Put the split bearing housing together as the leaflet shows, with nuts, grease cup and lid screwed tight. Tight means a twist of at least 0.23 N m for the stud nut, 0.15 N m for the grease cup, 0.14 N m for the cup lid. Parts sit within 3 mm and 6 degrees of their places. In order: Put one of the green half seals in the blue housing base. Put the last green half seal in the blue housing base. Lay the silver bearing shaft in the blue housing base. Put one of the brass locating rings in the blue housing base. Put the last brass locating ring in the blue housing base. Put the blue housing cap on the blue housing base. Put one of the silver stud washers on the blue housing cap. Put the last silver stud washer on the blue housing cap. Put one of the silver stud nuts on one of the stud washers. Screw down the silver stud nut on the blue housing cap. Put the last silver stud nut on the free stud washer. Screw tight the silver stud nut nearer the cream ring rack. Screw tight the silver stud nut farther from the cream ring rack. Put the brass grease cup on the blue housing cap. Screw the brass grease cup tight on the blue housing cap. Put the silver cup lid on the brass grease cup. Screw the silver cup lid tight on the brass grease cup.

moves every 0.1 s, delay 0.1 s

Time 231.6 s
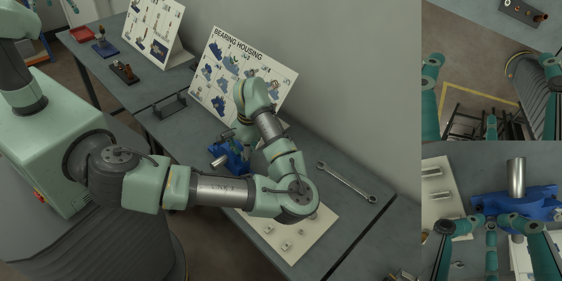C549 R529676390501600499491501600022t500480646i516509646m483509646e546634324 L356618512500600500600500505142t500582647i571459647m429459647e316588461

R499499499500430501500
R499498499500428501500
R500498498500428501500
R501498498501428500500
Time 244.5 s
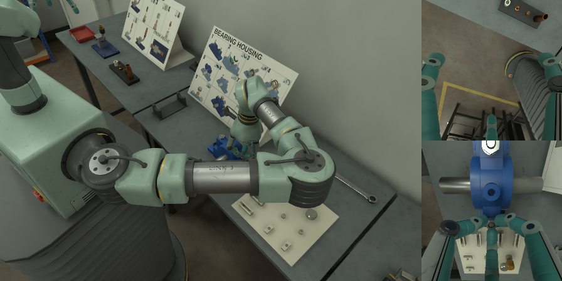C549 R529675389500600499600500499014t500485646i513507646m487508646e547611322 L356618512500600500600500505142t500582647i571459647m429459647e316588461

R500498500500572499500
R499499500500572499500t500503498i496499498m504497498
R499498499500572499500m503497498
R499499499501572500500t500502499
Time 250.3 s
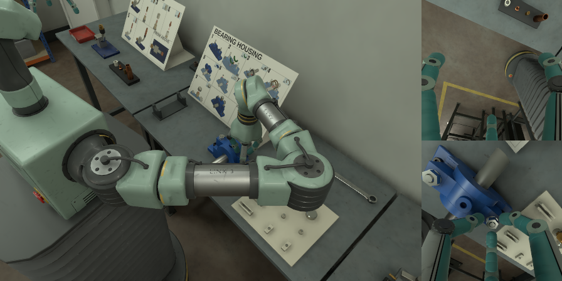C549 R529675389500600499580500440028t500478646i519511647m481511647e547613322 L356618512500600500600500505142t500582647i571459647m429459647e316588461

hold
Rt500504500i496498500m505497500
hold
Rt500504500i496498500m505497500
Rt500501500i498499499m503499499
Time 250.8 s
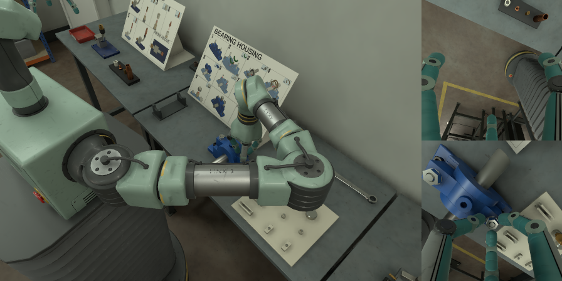C549 R529675389500600499580500440020t500482646i516509647m485509647e547613322 L356618512500600500600500505142t500582647i571459647m429459647e316588461

Rt500504499i494496498m506496497
Rt500501500i499499499m502499499
Rt500503499i495497498m506497498
Rt500503498i494497497m507496497
R500499499501513500500t500504498
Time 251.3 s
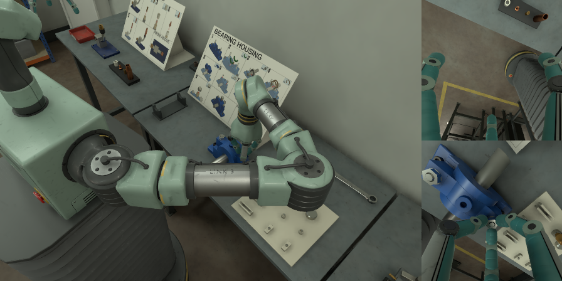C549 R529675389500600499580500440014t500485646i513507646m488507646e547613322 L356618512500600500600500505142t500582647i571459647m429459647e316588461

R500499499501535500500t500503499
R500499499500556500500
R500499499500568500500e501507501
R500499499500573500500
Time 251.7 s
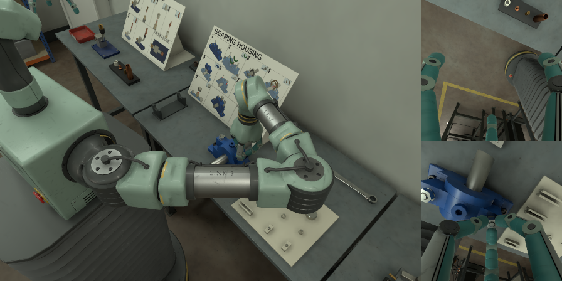C549 R529675389500600500544500410013t500485645i513507645m488507646e547615321 L356618512500600500600500505142t500582647i571459647m429459647e316588461

R500499499500575500500
R500500499500576500500
R500500499500576500500i496499499m506496497
R500500499500576500500m505496497
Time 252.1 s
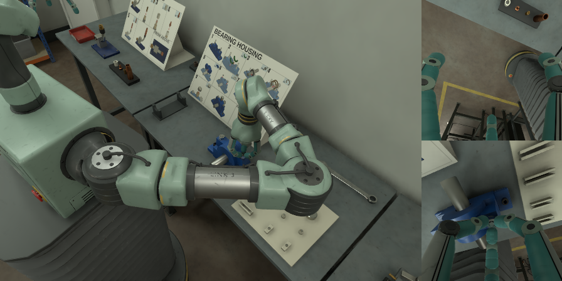C549 R529675389500600500463500407011t500486645i512506645m489507646e547618321 L355618512500600500600500505142t500582647i571459647m429459647e316588461

R500501499500575500500
R500501499500575500500
R500501498500575500500m503497498
R500502498500576500500t500502499i495499498m503497499
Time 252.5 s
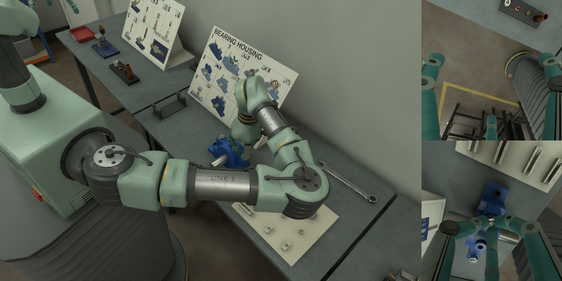C549 R529675390500600501407500464009t500487645i511506645m491506644e547622321 L355618512500600500600500505142t500582647i571459647m429459647e316588461

R501502498500576500500
R501502498500576500500i496498498m504498498
R501502498500575500500
R501502498500575500500
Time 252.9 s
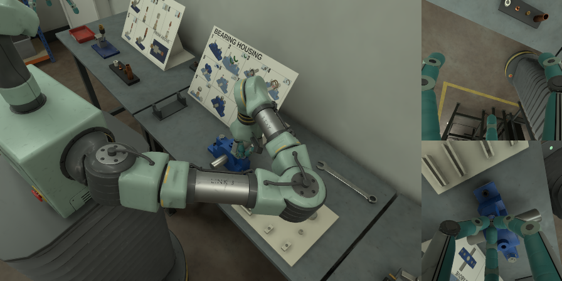C549 R529675390500600501410500544007t500488644i510506644m490506645e547627322 L355619512500600500600500505142t500582647i571459647m429459647e316588461

R501502498500576500500
R501502498500576501500
R501501498500576501500
R501501498499563501500
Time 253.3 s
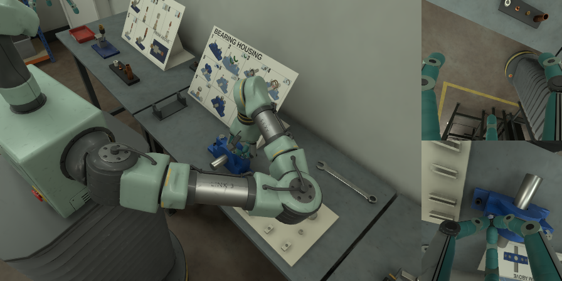C549 R529675390500600501472499596007t500488644i511505644m491506644e546632323 L355618512500600500600500505142t500582647i571459647m429459647e316588461

R501501498499541500500
hold
hold
R500501498500502500500
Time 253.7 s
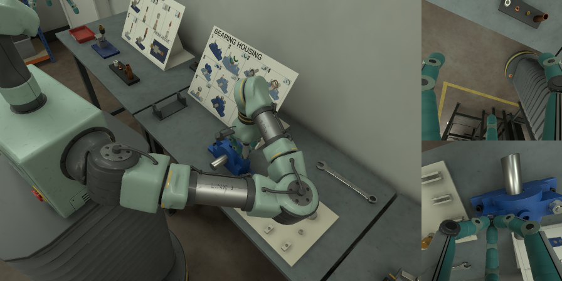C549 R529675390500600500507500600007t500488644i511505645m491506644e546634324 L355618512500600500600500505142t500582647i571459647m429459647e316588461

hold
hold
R500499498500500500500
hold
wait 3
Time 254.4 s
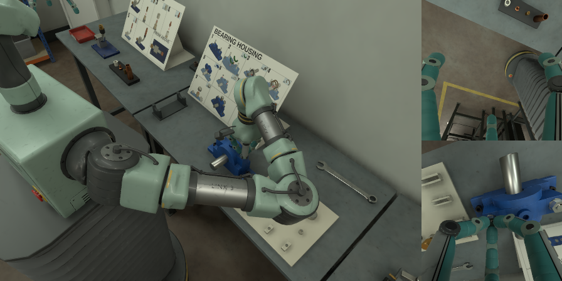C549 R529675390500600500508500600007t500488644i511505645m491506644e546634324 L356618512500600500600500505142t500582647i571459647m429459647e316588461

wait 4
Rt500499500i497499499m502498499
Rt500495502i502502501m497501501
Rt500491502i507505502m492504502
Rt500492502i508505502m490505502
Rt500495501i507505502
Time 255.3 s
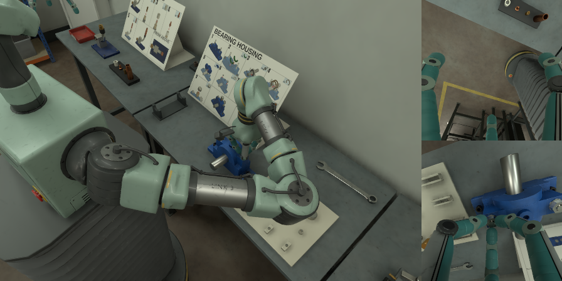C549 R529675389500600500509500600018t500482646i514508646m487508646e546634324 L356618512500600500600500505142t500582647i571459647m429459647e316588461

Ri503502500
Ri501501500
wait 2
R499495499500487500500
R499492499500474500500
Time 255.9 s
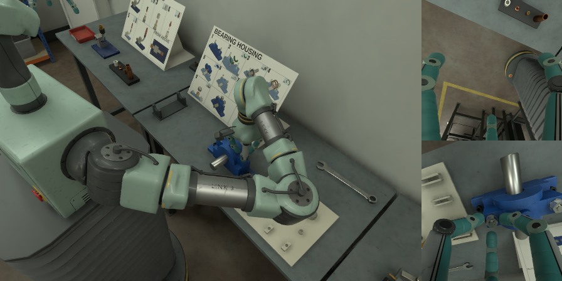C549 R529675389500600500508500600027t500479647i519511647m481511647e546634324 L356618512500600500600500505142t500582647i571459647m429459647e316588461

R500491499500462500500
R500493498500457500500
R500495499500454500500
R500496499500453500500
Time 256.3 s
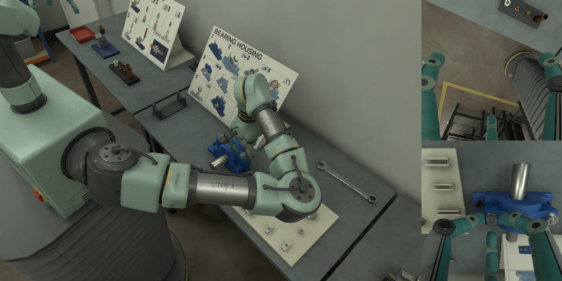C549 R529673390500600500475500597027t500479647i519511647m481511647e546631323 L356618512500600500600500505142t500582647i571459647m429459647e316588461

R499496499500452500500
R500496499500452500500
R500496498500452500500
R500497499500452500500
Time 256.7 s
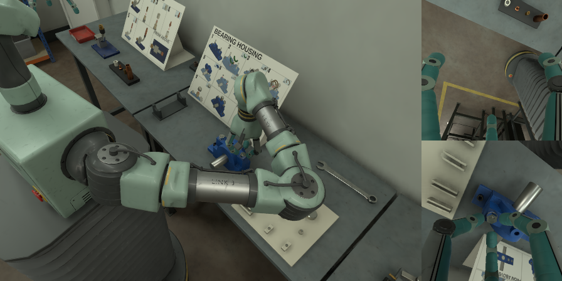C549 R529672390500600500430500572027t500479647i519511647m481511647e547627323 L356618512500600500600500505142t500582647i571459647m429459647e316588461

R500497499500452500500
R500497499500452500500
R500497499500452500500
R500497499500452500500
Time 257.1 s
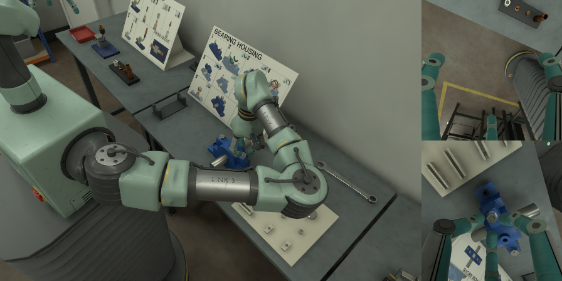C549 R529671390500600500402500520027t500479647i519511647m481511647e547622322 L356618512500600500600500505142t500582647i571459647m429459647e316588461

R500498499500452500500
R500498498500452501500
R500498499500452501500
R500498499500452500500
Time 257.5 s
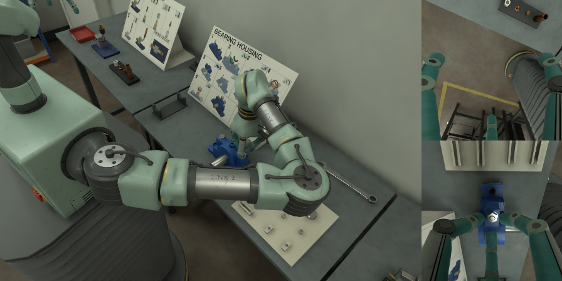C549 R529670390500600500405500468027t500479647i519511647m481511647e547619322 L356618512500600500600500505142t500582647i571459647m429459647e316588461

R500497499501452500500
R500497499501451500500
R500497498500451500500
R500498498500452500500
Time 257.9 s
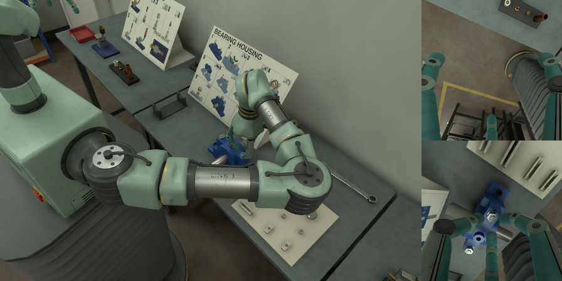C549 R529670390500600500435500424027t500479647i519511647m481511647e547617322 L356618512500600500600500505142t500582647i571459647m429459647e316588461

R500498498500452500500
R500498498500452500500
R500497499500452500500
R500497499500454500500
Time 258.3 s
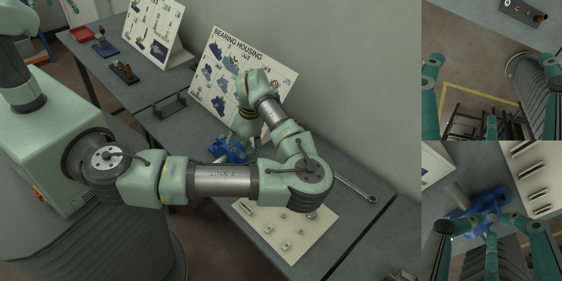C549 R529670390500600500476500403027t500479647i519511647m481511647e547615321 L356618512500600500600500505142t500582647i571459647m429459647e316588461

R500498500500467500500
R500498499500481500500
R500499499
hold
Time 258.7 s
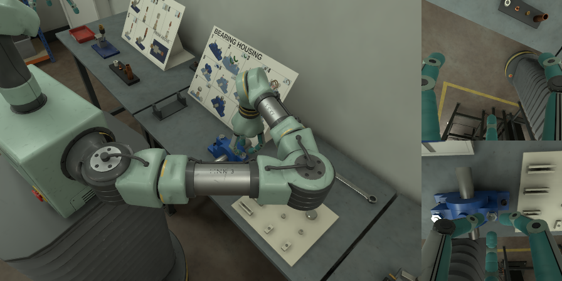C549 R529669390500600500518500402027t500479647i519511647m481511647e547613322 L356618512500600500600500505142t500582647i571459647m429459647e316588461

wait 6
Rt500497501i503501501m498501501
Rt500482505i515509505m485509505
Rt500460505i533519505m467519505
Rt500452500i544526500m459524500
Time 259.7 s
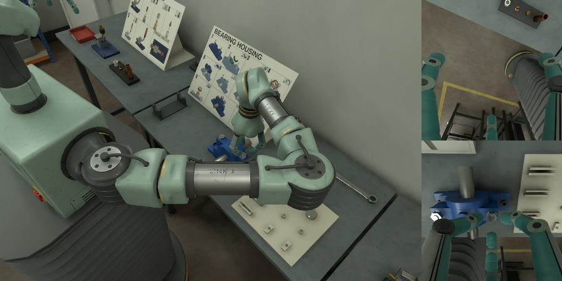C549 R529669390500600500519500402037t500473649i523513648m477513649e547613322 L356618512500600500600500505142t500582647i571459647m429459647e316588461

Rt500461495i538522495m463522495
Rt500477495i523513494
Rt500488496
Rt500494498
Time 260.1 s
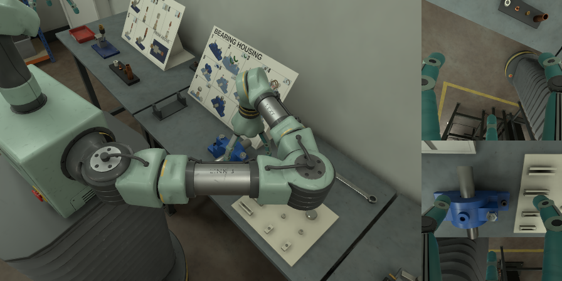C549 R529669390500600500518500402142t500420648i569540647m432540648e547613322 L356618512500600500600500505142t500582647i571459647m429459647e316588461

Rm498501499
Rt500512501i494496500m506496500
Rt500515501i490494500m510494500
Ri490494500m510494500
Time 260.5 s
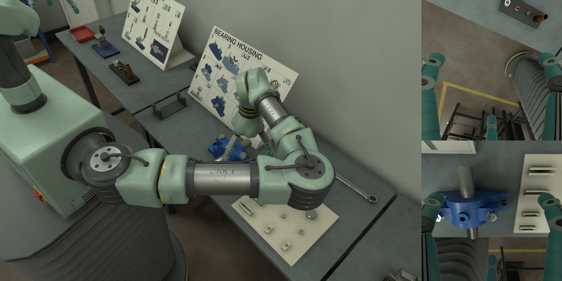C549 R529669390500600500518500402138t500424647i567538647m433539647e547613322 L356618512500600500600500505142t500582647i571459647m429459647e316588461

Rt500507499i491495499m509495499
Rt500505499i491495499m509495499
Rt500505500i490494500m509494500
Rt500506500i489494500m510494500
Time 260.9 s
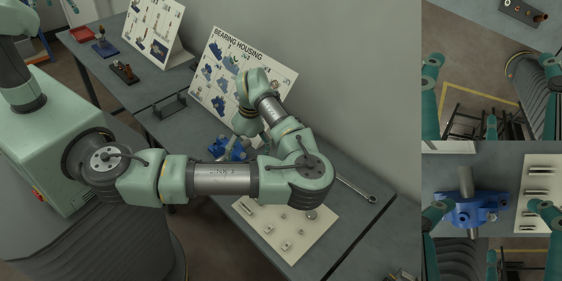C549 R529669390500600500518500402111t500435647i554531646m446531646e547613322 L356618512500600500600500505142t500582647i571459647m429459647e316588461

Rt500507500i489494500m511494500
Rt500508500i489494500m510494500
Rt500508500i489494497m510494497
Rt500508500i490494493m510494493
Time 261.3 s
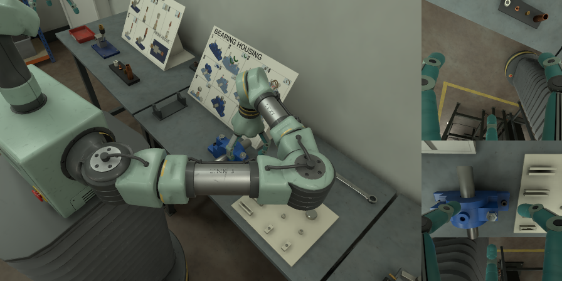C549 R529669390500600500518500402086t500444647i541524646m458524646e547613322 L356618512500600500600500505142t500582647i571459647m429459647e316588461

Rt500508500i489494488m510494490
Rt500509499i490494489m511494489
Rt500512494i491494493m510494493
Rt500512490i491495497m510495496
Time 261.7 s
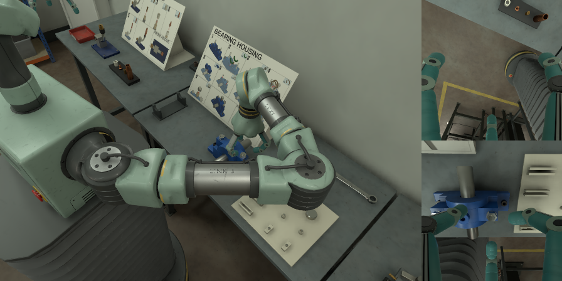C549 R529669390500600500518500402057t500454646i527516634m472516635e547613322 L356618512500600500600500505142t500582647i571459647m429459647e316588461

Rt500513488i495497500m508495499
Rt500511492i495497500
Rt500508496i496497500m504497500
Rt500506499i496498500
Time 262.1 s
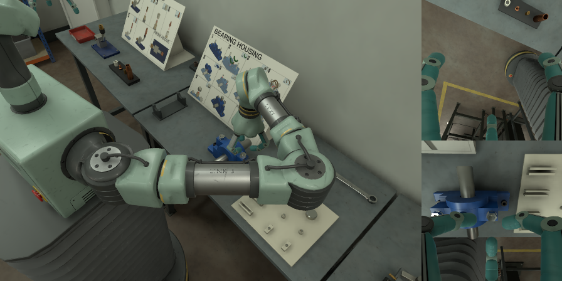C549 R529669390500600500518500402034t500471634i520512633m481511633e547613322 L356618512500600500600500505142t500582647i571459647m429459647e316588461

Rt500505500
Rt500505500
Rt500503499i499499499m501500499
Rt500504498i496498498m504498498
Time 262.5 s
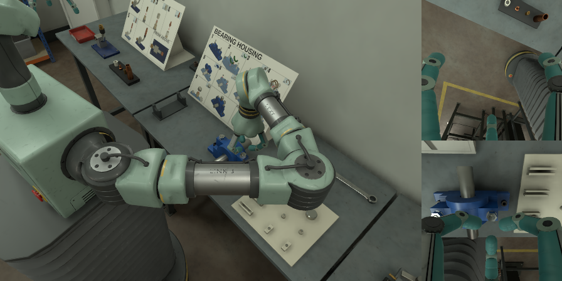C549 R529669390500600500518500402026t500477633i517510633m483510633e547613322 L356618512500600500600500505142t500582647i571459647m429459647e316588461

Rt500501499i499499499m501500499
R500503498t500502499i497498498m503498498
R499511498t500501501i502501501m498501501
R499518498
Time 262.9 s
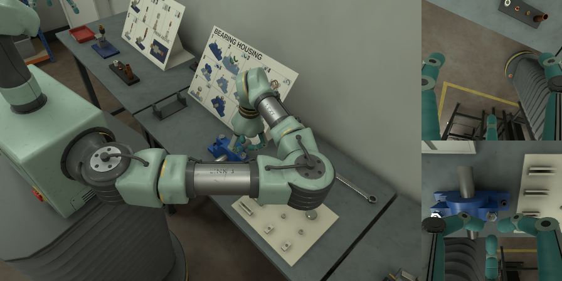C549 R529670390500600500518500402020t500480632i515508631m485508631e547613322 L356618512500600500600500505142t500582647i571459647m429459647e316588461

R499522499
R500521499
R499516499
R499511499
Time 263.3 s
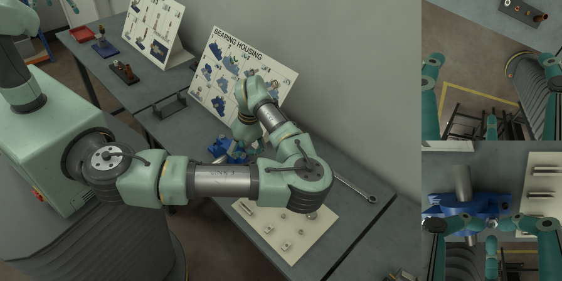C549 R529677390500600499519499402023t500480633i517510633m483510632e547617322 L356618512500600500600500505142t500582647i571459647m429459647e316588461

hold
hold
hold
hold
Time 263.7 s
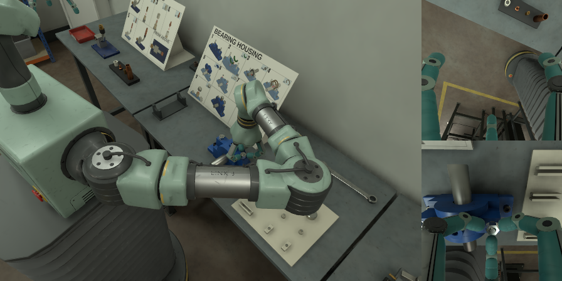C549 R529679390500600500518500402023t500480633i517510633m483510632e547617322 L356618512500600500600500505142t500582647i571459647m429459647e316588461

Rt500505500i496498500m504498500
hold
Rt500505500i496498500m504498500
Rt500504500i496497500m504498500
Rt500504500i500500499m501500500
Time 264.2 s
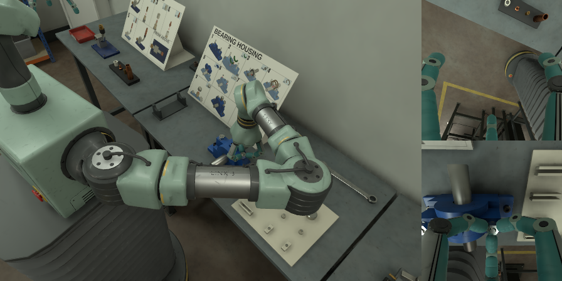C549 R529679390500600500518500402014t500486633i513508633m487508633e547617322 L356618512500600500600500505142t500582647i571459647m429459647e316588461

Rt500501499i497498498m503498498
Rt500506495i490494492m510494492
Rt500510491i483491487m516491487
Rt500508494i487493491m512493491
hold
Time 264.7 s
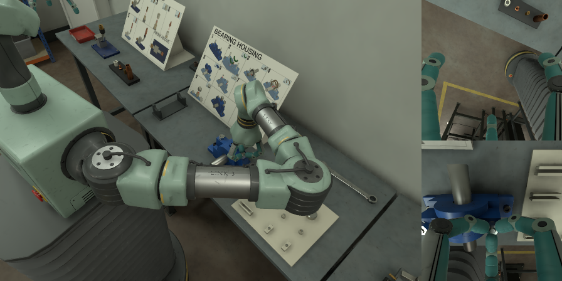C549 R529679390500600500518500402012t500487632i513507632m488507632e547617322 L356618512500600500600500505142t500582647i571459647m429459647e316588461

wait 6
R500499499501502500500
R500499499501507500500
R501499498500512500500
R501499498500516500500
R500499498500517500500
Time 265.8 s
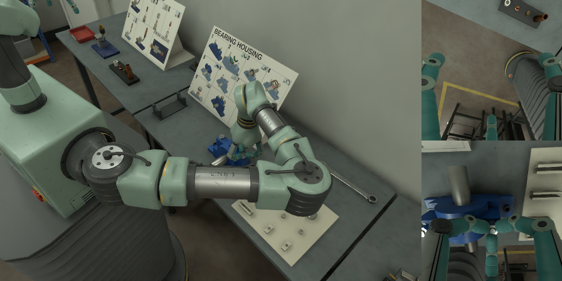C549 R529679390500600500513500401012t500487632i513507632m488507632e547618321 L356618512500600500600500505142t500582647i571459647m429459647e316588461

R500500498500517500500t500509493i486493489m514493489
R500500498500517500500t500508494i487494491m512494491
R500500498500517500500
R500499498500517500500t500509493i485493489m514493489
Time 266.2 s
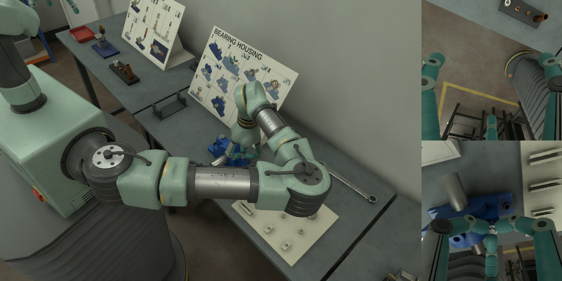C549 R529679390500600500492500400012t500487632i513507632m488507632e547619321 L356618512500600500600500505142t500582647i571459647m429459647e316588461

R500499498500517500500t500510493i484492488m516492488
R500500498500517500500t500512491i482491486m517491486
R500500498500517500500
R500500498500517500500
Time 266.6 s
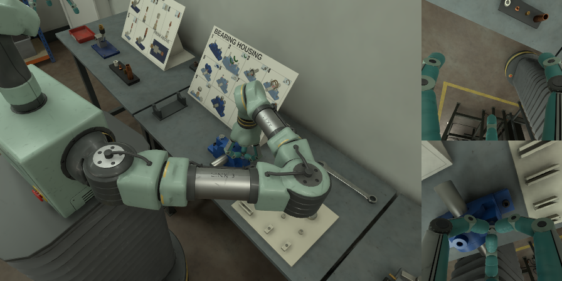C549 R529679390500600500473500404012t500487632i513507632m488507632e547620321 L356618512500600500600500505142t500582647i571459647m429459647e316588461

R500501498500517500500
R500501498500517500500
R500501498500517500500
R499501498500517500500
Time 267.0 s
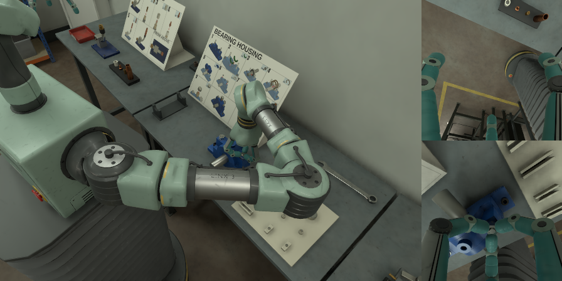C549 R529679390500600500456500410012t500487632i513507632m488507632e547621321 L355618512500600500600500505142t500582647i571459647m429459647e316588461

R499501497500517500500
R499501497500517500500
R499501497500517501500
R499501498500517501500
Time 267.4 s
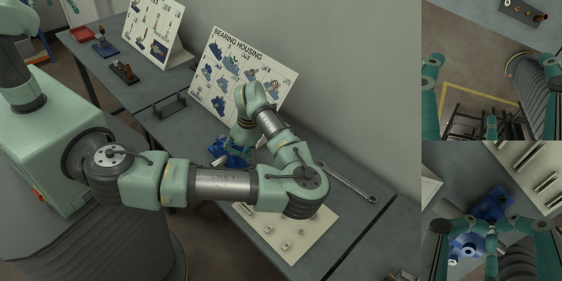C549 R529679390500600500440500420012t500487632i513507632m488507632e547622321 L356618512500600500600500505142t500582647i571459647m429459647e316588461

R499501498500517501500
R499501498500517500500
R499501497500517500500
R499501497500517500500
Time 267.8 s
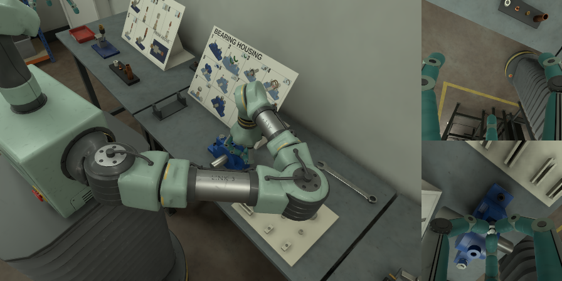C549 R529679390500600500426500433012t500487632i513507632m488507632e547623321 L356618512500600500600500505142t500582647i571459647m429459647e316588461

R499501497500517500500
R499501497500515500500
hold
hold
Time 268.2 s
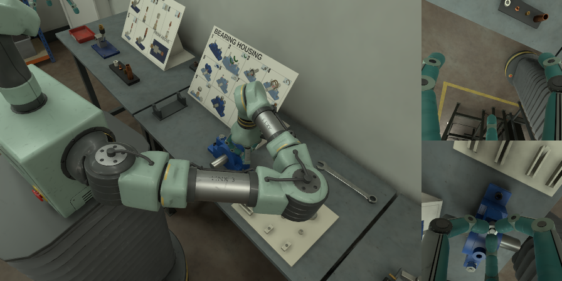C549 R529679390500600500416500445012t500487632i513507632m488507632e547624321 L356618512500600500600500505142t500582647i571459647m429459647e316588461

hold
hold
R500499498500500500500
hold
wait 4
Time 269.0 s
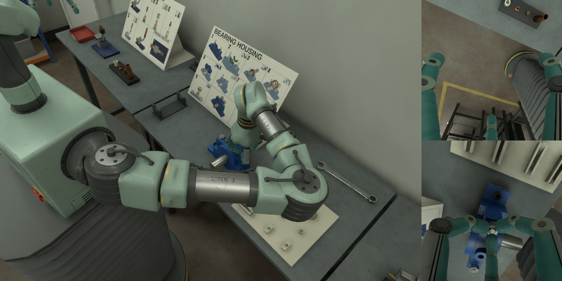C549 R529679390500600500414500449012t500487632i513507632m488507632e547624321 L356618512500600500600500505142t500582647i571459647m429459647e316588461

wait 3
Rt500506496i490496494m509495494
Rt500499500i499500500m501500500
Rt500498500i501501500m499501500
Rt500497500i503502500m498502500
Rt500497500i504502500m497502500
Rt500497500m497502500
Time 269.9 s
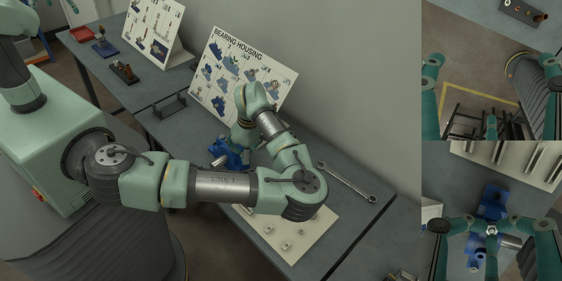C549 R529679389500600500414500449017t500484632i515508632m486508632e547624321 L356618512500600500600500505142t500582647i571459647m429459647e316588461

hold
Rt500498500
Ri500501500
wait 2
R499500499500488500500
R499501498500475500500
